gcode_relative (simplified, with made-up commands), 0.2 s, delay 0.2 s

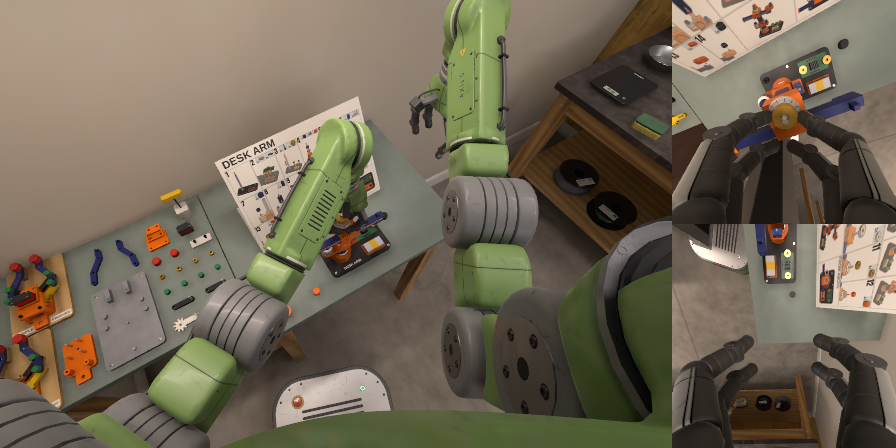R 567 -325 338, 0 -1 -100, 94 33 0, 66, tips 19 -41 146, 18 41 147, -18 41 146, -18 -41 146. L 457 -99 223, -1 -1 -100, -7 -100 1, 25, tips 19 21 147, 18 -20 147, -18 -12 145, -18 11 144. Base. Camera 100 -15 871, 48 -9 -87, -19 -98 0

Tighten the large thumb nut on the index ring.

T1 G91 G1 X0.0 Y0.0 Z0.0 A0.0 B0.0 C0.0 S66.3
T2 G91 G1 X3.7 Y4.5 Z0.0 A0.0 B0.1 C-16.5 S9.7
T2 M100 (thumb) -0.4 -4.5 -2.4
T2 M100 (index) 0.0 6.3 -2.1
T2 M100 (middle) 0.0 5.0 -1.9
T2 M100 (ring) 0.0 -5.0 -1.9
